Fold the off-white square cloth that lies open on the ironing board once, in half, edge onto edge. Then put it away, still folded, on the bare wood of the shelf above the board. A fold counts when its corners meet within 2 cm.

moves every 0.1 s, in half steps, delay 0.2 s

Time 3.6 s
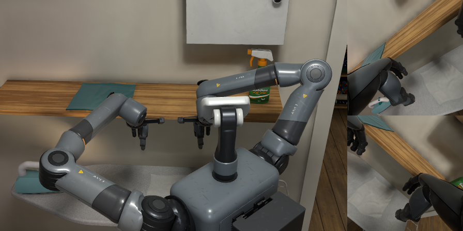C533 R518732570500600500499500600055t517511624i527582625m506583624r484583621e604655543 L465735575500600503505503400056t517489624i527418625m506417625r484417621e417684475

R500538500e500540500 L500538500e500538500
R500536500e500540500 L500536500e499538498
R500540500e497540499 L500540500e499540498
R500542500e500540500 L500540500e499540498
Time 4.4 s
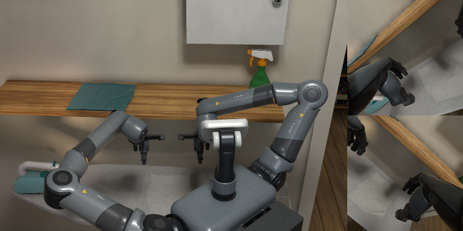C533 R518750570500600500499500600055t517511624i527582625m506583624r484583621e604672543 L465752575500600503505503400056t517489624i527418625m506417625r484417621e417702475

R500538500e500540500 L500538500e499540498
R500538500e500540500 L500538500e499540498
R500538500e500540500 L500538500e499538498
R502542499e498540501 L500542500e499540498
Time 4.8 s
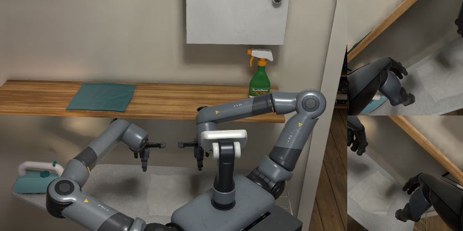C533 R518758570500600500499500600055t517511624i527582625m506583624r484583621e604680543 L465761575500600503505503400056t517489624i527418625m506417625r484417621e417710475

R502540499e500540500 L500540500e499540498
R500538500e500540500 L502538499e499538498
R500538500e497540499 L502538499e499538498
R499538498e500540500 L500538500e499538498
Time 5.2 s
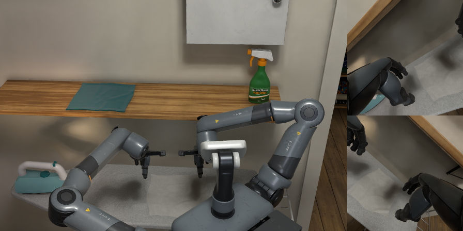C533 R518767570500600500499500600055t517511624i527582625m506583624r484583621e604689543 L465770575500600503505503400056t517489624i527418625m506417625r484417621e417719475

R499540498e497540499 L500540500e499540498
R500540500e500540500 L500540500e499540498
R500538500e500540500 L500538500e499540498
R500538500e500540500 L500538500e499540498
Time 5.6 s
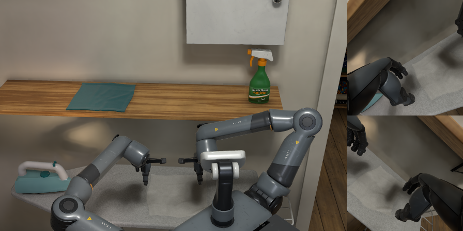C533 R518775570500600500499500600055t517511624i527582625m506583624r484583621e604697543 L465778575500600503505503400056t517489624i527418625m506417625r484417621e417727475

R500540500e500540500 L500540500e499540498
R500540500e500540500 L500540500e499540498
R500540500e500540500 L500538500e499540498
R500538500e500542500 L500536500e499540498
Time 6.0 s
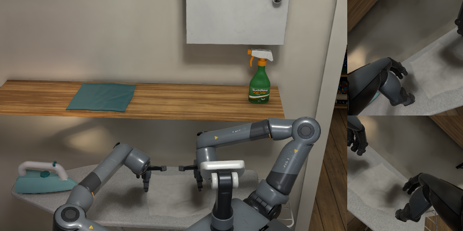C533 R518784570500600500499500600055t517511624i527582625m506583624r484583621e604706543 L465787575500600503505503400056t517489624i527418625m506417625r484417621e417736475

R502532499e504544499 L500532500e501538497
R500524500e504540499 L500526500e501532497
R500518500e503526501 L500518500e501522497
Re500512500 L502510499
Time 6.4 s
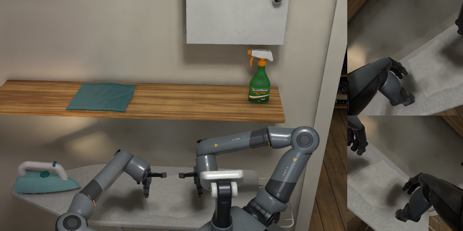C533 R518791570500600500499500600055t517511624i527582625m506583624r484583621e604715543 L465794575500600503505503400056t517489624i527418625m506417625r484417621e417744475

hold
hold
hold
R503514515e499510517 L501512512
R505526533e502522535 L502522528
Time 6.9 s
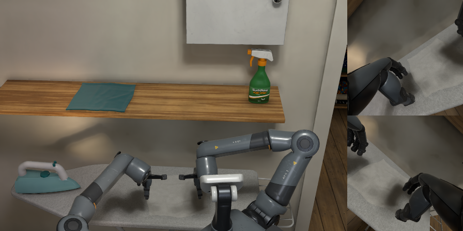C533 R518793570500600500499500600055t517511624i527582625m506583624r484583621e604719543 L465796575500600503505503400056t517489624i527418625m506417625r484417621e417747475

R506540552e503534548 L504534545
R508550567e499530542 L504544557497500499500
R510554573e493516529 L505548562
R511552570e489508519 L506548559
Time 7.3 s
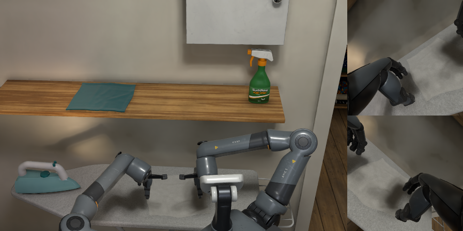C533 R518798576500600500499500600055t517511624i527583625m506583624r484583621e605723549 L465800580500600503505503400056t517489624i527418625m506417625r484417621e419749479

R509552568e481504518 L506546559500498500500
R511552570500500500500e477504520 L506546559
R509554571e481516529 L506550559500498500500
R510556565e479516531 L504552553
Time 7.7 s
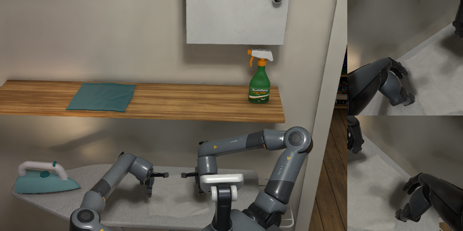C533 R520809591500600500499500600055t517511624i527583625m506583624r484583621e602725555 L466810593500600500506500400056t517489624i527417625m506417625r484417621e424755491

R507548543e478510522 L502544535500500500500
R502536518e482508517 L501534516
R499530503e487514516 L499532503
R500530500e486510514 L500530500
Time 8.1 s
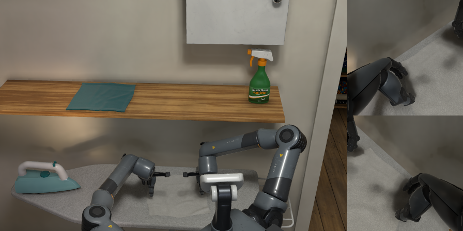C533 R522821604500600499499501600055t517511624i527583625m506583624r484583621e598728560 L467821604500600499506499400056t517489624i527417625m506417625r484417621e431761500

R500526500e488506511 L500526500
R498518501e491506508 L500520500
R502520499e493506507
R501520502e493504504 L498520501
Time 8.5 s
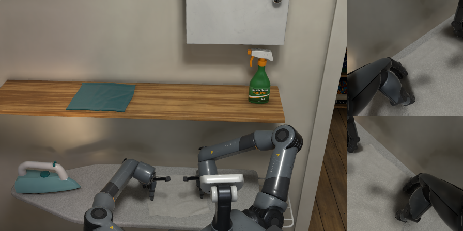C533 R521826605500600500498500600056t516510623i527582625m506583624r484583621e596729563 L467826604500600500506500400055t517489624i527418625m506418624r484417621e431764501

Re492502503 Lt500501500
Rt502500501
Rt501503501i500498500m500497501r500497500 Lt500498500i500503500m500503500r500503500
Rt501505501i500495500m500495501r500495500 Lt500495500i500505500m500505500r500505500
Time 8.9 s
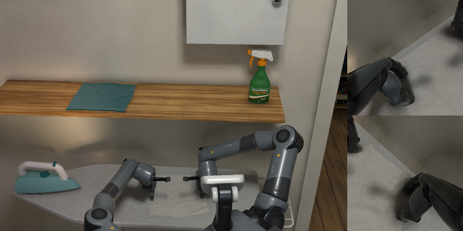C533 R521826605499600500499500600056t516510623i527583625m506583624r484583621e596730563 L467826604500600501506501400055t517489624i527417625m506417624r484417621e431765501

Rt501505500
Ri500495500m500499500r500495500 Lm500505500r500505500
Rt501504500i499495500r500495500 Li500505500m500505500r500505500
Rt501505500i500495500r500495500 Lm500505500r500505500
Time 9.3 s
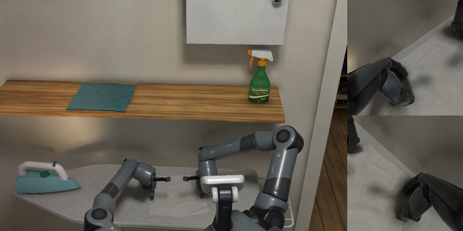C533 R521826605499600500499500600053t516511624i526579625m506583625r485579621e596730563 L467826604500600501506501400053t516488624i527419625m506420624r485421621e431765501

Rt501505500i499494500r500495500 Lt501500500i500505500m500505500r500505500
Rr500495500 Lm500505500r500505500
Ri500499499r500494500 Li500505500m500505500r500505500
Rt502506500r500495500 Lm500505500r500505500
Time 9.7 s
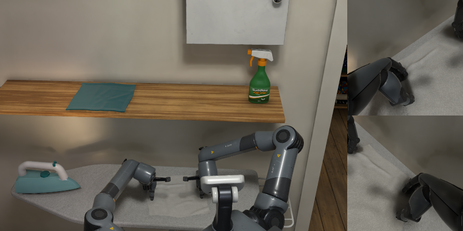C533 R521826605499600500499500600052t515511623i526577625m506582624r485573621e596730563 L467826604500600501506501400050t516489624i527420625m506425624r485427621e431765501

Rr500494500 Li499505500m500505500r500505500
Rt502506500m500500501r500494500 Li499505500m500505500r500505500
Ri500501500r501494500 Li499506500m500505500r500505500
Rt502507500r501494500 Lm500505500r500505500
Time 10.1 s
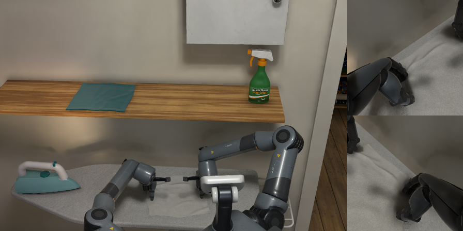C533 R521826604499600500498500600051t515511623i526576624m506583624r486566621e596730563 L467826604500600501506501400047t516489624i526423625m506428625r486434621e431765501

Rr501494500 Li499507500m500505500r500505500
Rr501494500 Lm500506500r500505500
Rr501494500 Li499507500m500506500r500505500
Rt502508500i500498500m500498500r499511500 L497520499i500502499m500506499r500505500
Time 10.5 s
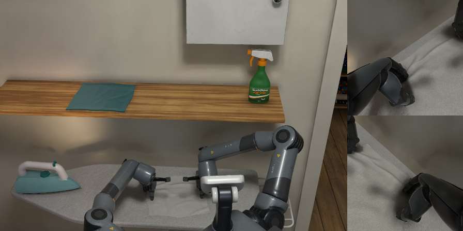C533 R521826604499600500498500600052t515512623i526576624m506584624r486558621e596730563 L467826604500600502506502400044t516489624i526426625m506432625r486440621e431765501

Rt502519498i499492499m500495499r498519500 Lt501486499i499509498m500504499r500496500
Rt503531494i499486498m500492499 Lt502474496i499515496m500506497
Rt504534493i499485497m500490499r499508499 Lt503465492i498518495m500508497r500495500
Rt504531492i499488497m500491499r500499499 Lt503467492i499515496m500508497r500501500
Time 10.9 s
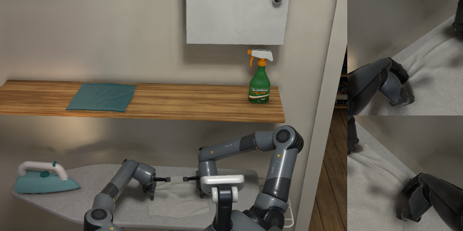C533 R521826604499600499498501600046t515514623i526572624m506582624r485569622e596730563 L467826604500600501506501400036t516487623i525432624m506437624r486442621e431765500

Rt502516495i499490498m500490500r501494500 Lt502478493i499510497m500508498r500505500
R503514498t501508498i499492499m500492501r501493500 Lt501489497i499508499m500506500r501506500
Ri499493499m500493501r501494500 Lt501488496i499509498m500506500r500505500
Rt501509497i499491498m500492500r500495500 Lt501486495i499510497m500507499r500505500
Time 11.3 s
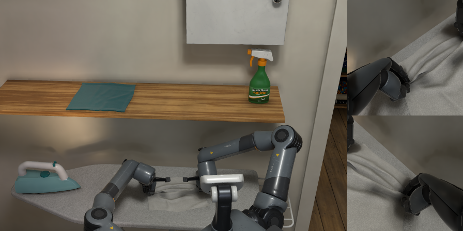C533 R521827605499600501498499600004t518545617i525559621m506572622r485570621e595730563 L467827604500600500506500400000t518461619i524446621m506446621r486442621e431765501

Rt501510497i499489497m500493500r500495500 Lt502484494i499512496m500508498r500505500
Rt501511496i499488497m500494500r500495500 Lt502483494i499512496r500505500
Rt502511495i499487496m500495499r500496500 Li499513495m500507498r500504500
Rt502513495i499486496m500495499r500496500 Lt502481493i499514495m500508498r500503500
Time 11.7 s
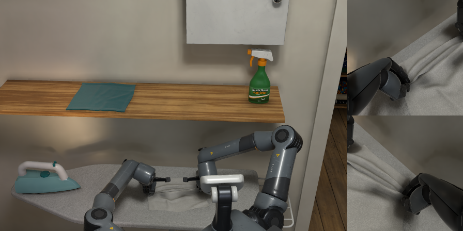C533 R521826605499600501499499600000t518546618i525559623m506564622r486563621e595730563 L467827604500600501506501400000t518461620i524447622m506449622r487448621e431765501

Ri499485495r500497500 Lt502481492
Rt503513494r500497500 Lt502480491i499515494m500509497
Rt503515493i499484494m500495499r500497500 Lt503478491i499515494
hold
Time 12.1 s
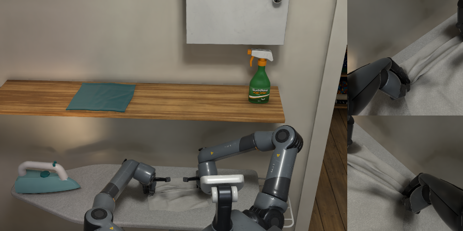C533 R521826605499600501499499600000t517546619i525558624m506561623r486558621e596730563 L467826604500600501506501400000t517462621i524448623m506451623r487452621e431765501

Li499515493m500509496
R503518498i499483494r500499500 Lt503476490i499516493m500510496
hold
Rt504515493m500495498r500499500 L499518498
Rt504516493 Li499517492
R503516498i499483493r500499500 L499516498t503475489
R501508497 L502508499
R499498498498502497500t504517492m500494498r500499500 L503500498
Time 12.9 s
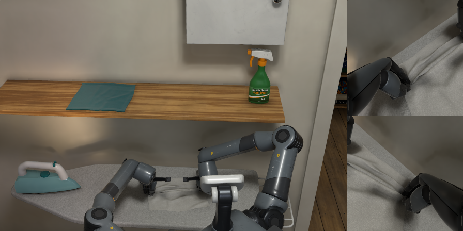C533 R521826605499600502499498600000t516546619i524557624m506559623r487555621e596730563 L467826604500600501506501400000t517462622i524449624m506452624r487452621e431765501

R496486498i499482493 L505486497
R496474498499500498500 L503474498
R499464498r500499500 L502462499
R501464497t504518492i498482493 L502462499i499518493
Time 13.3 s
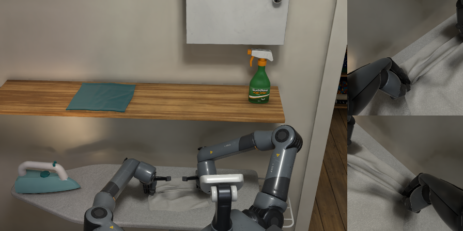C533 R521825605500600501499499600000t516546620i524557624m506559624r487554621e596730563 L468825604500600500506500400000t517462622i524449624m506452625r487452621e431764500

R502472499 L500472500
R500482500m500494497r500499500 L500482500t503474489
Rt505519491i498481492m500493497 Lt504473488i499518492
Rr500499500
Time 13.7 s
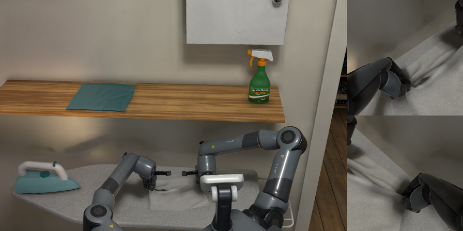C533 R521818605500600500499500600000t516546620i524557625m506559624r487553621e600730561 L468818604500600500506500400000t517463622i524451625m506453625r487452621e431761500

hold
Rr500499500 Lt504473488
Rm500492497
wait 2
Ri498480492
hold
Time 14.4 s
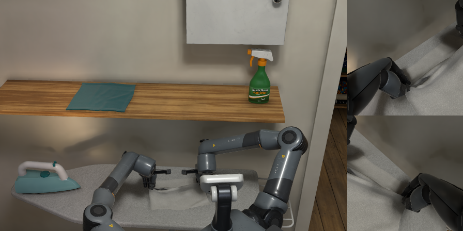C533 R521817605500600500499500600000t516546621i524556625m506559624r487552621e600730561 L468817604500600500506500400000t516462623i524451624m506453625r487452621e431760500

Rt505520490
Rt505521490r500499500
Rm500492496
hold
Ri498480491
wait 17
R497488488 L497488488
R492474474 L492476474500498500500
R488460457 L487460458
R486452447500502500500e512498492 L486450447500498500500
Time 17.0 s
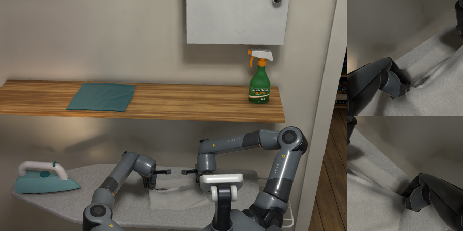C533 R520816604500600500499500600000t515546621i524556626m506559624r487551621e601730561 L468816603500600500506500400000t516462623i524451624m506453625r487452621e431760499

R484448443 L483444442500498500500
R484446443 L483446442500496500500
R484446443497502499500 L484448443
R483448446 L485448445497498499500
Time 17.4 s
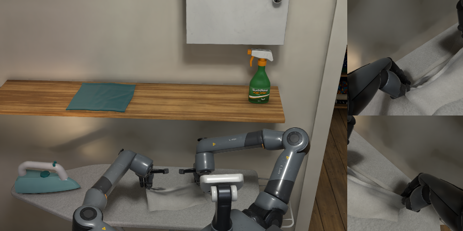C533 R518806594500600500500500600000t515546621i524556626m506559624r487551621e603730559 L465806593500600501508501400000t516462623i524451624m506453625r487452621e424753490

R487458456 L487456456497498499500
R492470469 L491468468
R496484486 L496484483
hold
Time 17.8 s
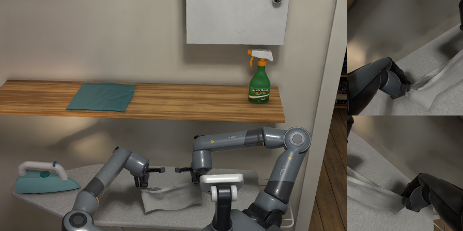C533 R515795582500600500501500600000t515546621i524556626m506559624r487551621e602726556 L462795582500600501510501401000t516462623i524451624m506453625r487452621e419748480

R500500500
hold
hold
R499512510 L501512509
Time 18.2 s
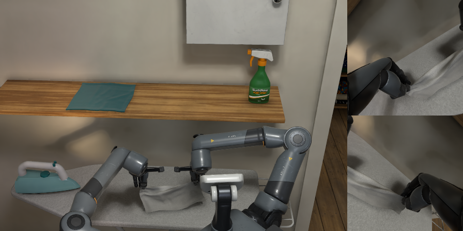C533 R514793580500600499501501600000t515546621i524556626m506559624r487551621e602725555 L461793580500600500510500401000t516462623i524451624m506453625r487452621e419747478

R500524522 L500526522
R501540538 L500540536
R501548548 L501548548
R501548555 L502548557
